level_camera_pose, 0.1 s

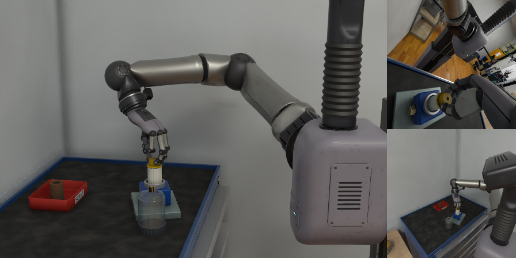R -88 410 1302, 0 100 1, 73 1 -69, 16, tips 11 25 104, 20 54 105, 4 54 104, -9 34 53. Base. Camera 532, 0 25 97, 100 0 0
R478602576500600501573501431016t500500500i500500500m500500500r500500500 B500500500

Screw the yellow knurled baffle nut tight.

R478602575500600501519501402002t506530486i497483494m500486494r500500498
